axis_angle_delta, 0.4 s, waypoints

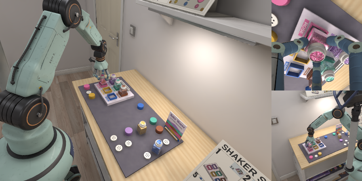R 422 372 106, 9 9 -99, 100 -1 9, 43, tips 0 -26 146, 26 14 147, -27 16 147. Base. Camera 89 -485 685, 49 64 -60, 84 -54 10

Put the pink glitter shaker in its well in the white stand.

position: -0.4 -0.4 -0.7; rotation: 0.55 0.74 -0.39 0.2; gripper: 2.8; thumb: 0.0 0.5 -0.2; index: -1.1 -0.3 -0.3; middle: 1.1 -0.4 -0.3
base: 0.0 0.0 0.0
